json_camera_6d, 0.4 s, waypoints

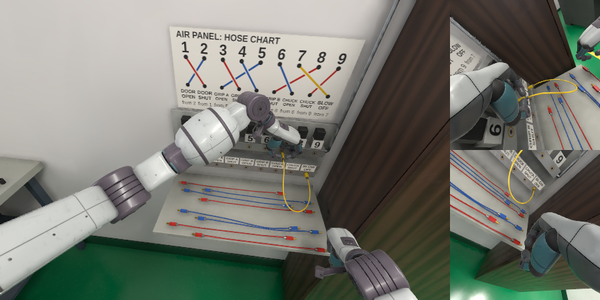R 339 338 655, 14 73 67, 22 -68 70, 3, tips 24 41 134, 27 75 136, 9 54 92. L 215 29 771, 6 71 70, -100 7 3, 0, tips 24 -45 134, 27 -72 135, 9 -56 79. Base. Camera 708, 4 -78 -63
{"right": {"position": [0.339, 0.338, 0.655], "rotation": [-0.966, -0.054, 0.254, 0.221, -0.683, 0.696], "gripper": 0.003, "thumb": [0.024, 0.041, 0.134], "index": [0.027, 0.075, 0.136], "middle": [0.009, 0.054, 0.092]}, "left": {"position": [0.215, 0.029, 0.771], "rotation": [0.028, 0.704, -0.710, -0.998, 0.065, 0.025], "gripper": 0.000, "thumb": [0.024, -0.045, 0.134], "index": [0.027, -0.072, 0.135], "middle": [0.009, -0.056, 0.079]}, "base": [0.000, 0.000, 0.000]}

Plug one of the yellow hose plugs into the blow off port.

{"right": {"position": [0.339, 0.338, 0.654], "rotation": [-0.966, -0.052, 0.254, 0.220, -0.683, 0.697], "gripper": 0.003, "thumb": [0.024, 0.041, 0.134], "index": [0.027, 0.075, 0.136], "middle": [0.009, 0.055, 0.092]}, "left": {"position": [0.216, 0.031, 0.774], "rotation": [0.029, 0.702, -0.712, -0.997, 0.068, 0.026], "gripper": 0.000, "thumb": [0.024, -0.048, 0.133], "index": [0.028, -0.067, 0.132], "middle": [0.009, -0.056, 0.079]}, "base": [0.000, 0.000, 0.000]}
